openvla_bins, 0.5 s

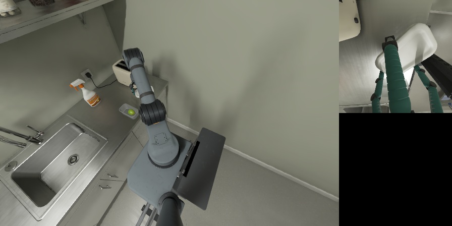R -255 -185 1032, -1 53 85, 95 -25 17, 114. Base. Camera 847, 0 -54 -84

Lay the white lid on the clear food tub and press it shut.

110 147 89 128 160 188 203 128 128 128
